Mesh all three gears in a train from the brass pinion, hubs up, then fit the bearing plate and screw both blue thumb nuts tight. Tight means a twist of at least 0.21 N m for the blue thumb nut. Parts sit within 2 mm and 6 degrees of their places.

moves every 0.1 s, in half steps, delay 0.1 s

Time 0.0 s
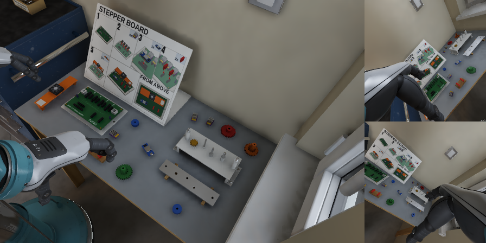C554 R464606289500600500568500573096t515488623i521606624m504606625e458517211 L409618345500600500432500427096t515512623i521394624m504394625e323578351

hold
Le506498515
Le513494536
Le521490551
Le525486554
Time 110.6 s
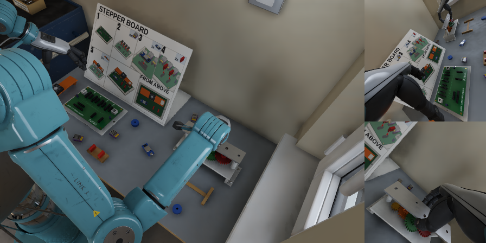C554 R536669347500600500555500583040t515521624i522575625m504576625e478632274 L413655401500600500405500467096t515512623i521394624m504394625e322631392

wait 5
R500500500502500500500
R502502498504502501500
R502504498504502501500
R502504498504500503500
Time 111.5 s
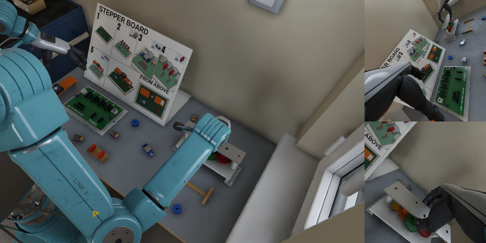C554 R537669347500600502556499583040t515521624i522575625m504576625e477632273 L413655401500600500405500467096t515512623i521394624m504394625e322631392

R500504500504500503500
R500504500
hold
hold
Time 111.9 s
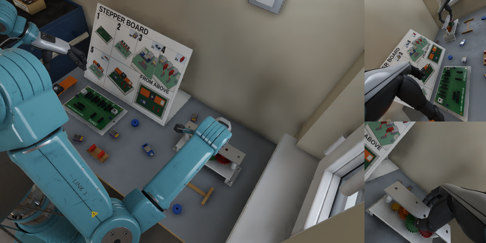C554 R537670347498600503556498583040t515521624i522575625m504576625e477633273 L413655401500600500405500467096t515512623i521394624m504394625e322631392

hold
hold
hold
Ri499493499m501498500
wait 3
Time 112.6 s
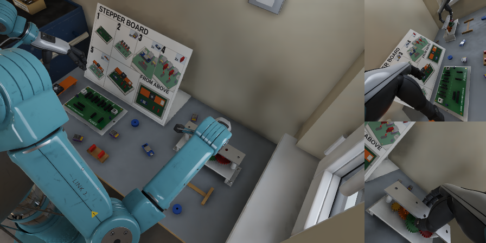C554 R537670347498600503556498583040t515521624i521575625m505576625e477633273 L413655401500600500405500467096t515512623i521394624m504394625e322631392

R498500498
hold
hold
R500500500
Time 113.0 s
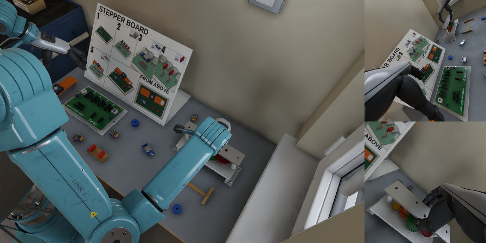C554 R536670347498600503556498583040t515521624i521575625m505576625e476633273 L413655401500600500405500467096t515512623i521394624m504394625e322631392

R500502500
R500502500
R500502500
R500502500
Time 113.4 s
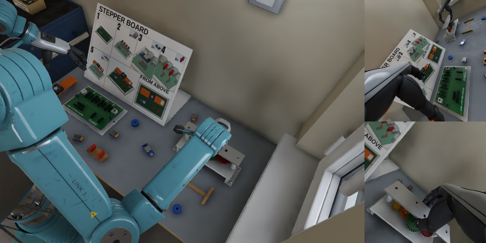C554 R536671347498600503556498583040t515521624i521575625m505576625e476633273 L413655401500600500405500467096t515512623i521394624m504394625e322631392

R500504502
R502504502
R502502500
R500500498
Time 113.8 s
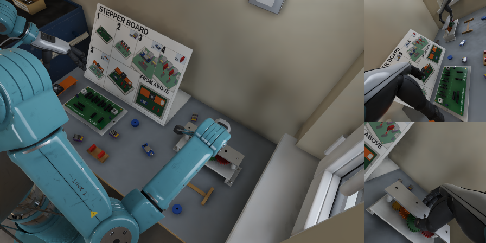C554 R537672347498600503556498583040t515521624i521575625m505576625e476633274 L413655401500600500405500467096t515512623i521394624m504394625e322631392

hold
hold
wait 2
R500500500
R500502500500500498500
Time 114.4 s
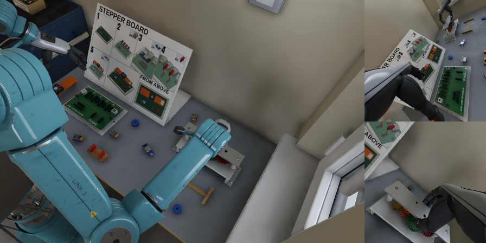C554 R537672347498600503556498583040t515521624i521575625m505576625e476633273 L413655401500600500405500467096t515512623i521394624m504394625e322631392

R500504500
hold
R500502500498500498500
R498504500
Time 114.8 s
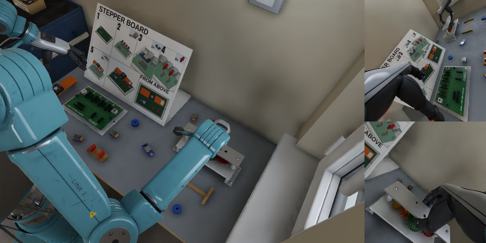C554 R537672347499600503556498583040t515521624i521575625m505576625e475633273 L413655401500600500405500467096t515512623i521394624m504394625e322631392

R498504500
R498504500
R500504500
hold
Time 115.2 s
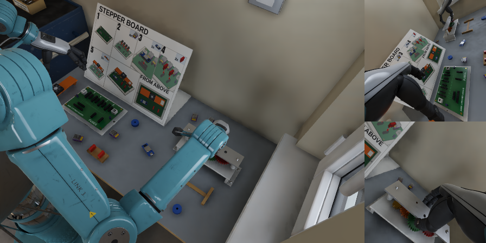C554 R536673347500600503556498583040t516521624i521575625m505576625e475633273 L413655401500600500405500467096t515512623i521394624m504394625e322631392

R498502500
hold
hold
R500502498
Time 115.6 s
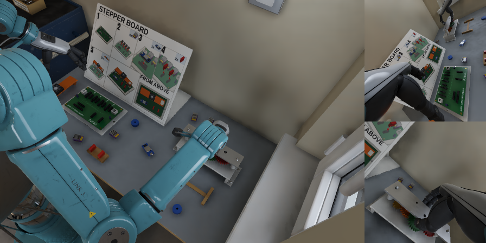C554 R536674347500600503556498583040t515521624i521575625m505576625e475633273 L413655401500600500405500467096t515512623i521394624m504394625e322631392

R500504498
hold
hold
R498502500
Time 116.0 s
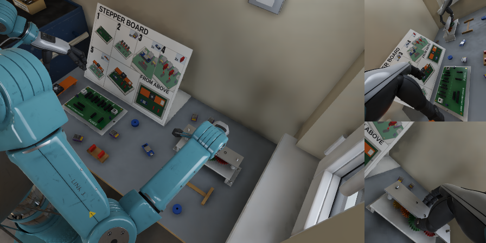C554 R536674347500600503556498583040t516521624i521575625m505576625e475634273 L413655401500600500405500467096t515512623i521394624m504394625e322631392

hold
hold
R500502498
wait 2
R500504498t501507499i500494499m499498500
Rt500503500i500498500m500499500
Rt500499500i500501500m500501500
Ri500501500
Rt500498500i500501500m500502500
